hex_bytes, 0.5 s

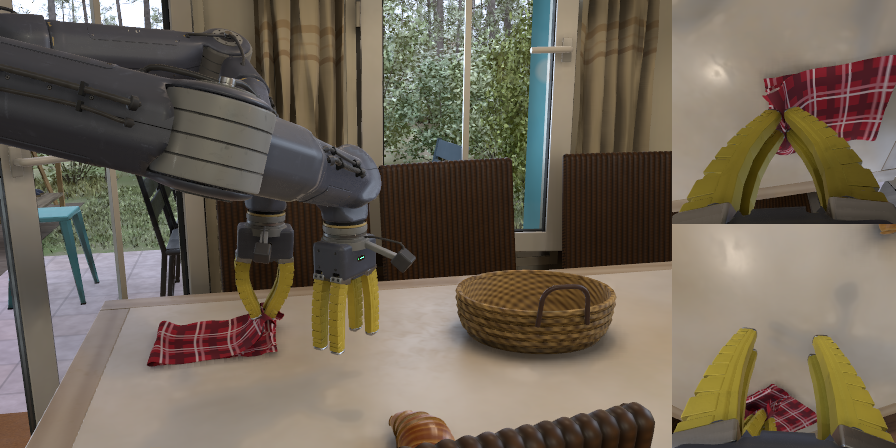R 8 390 931, 0 100 -1, -58 -1 -82, 69. L -134 400 1068, -8 100 -1, -98 -8 -17, 1. Camera 1225, 0 22 97, 100 2 0

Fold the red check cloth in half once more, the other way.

8008008008008008006267F987B74B7887FC7FFFD5
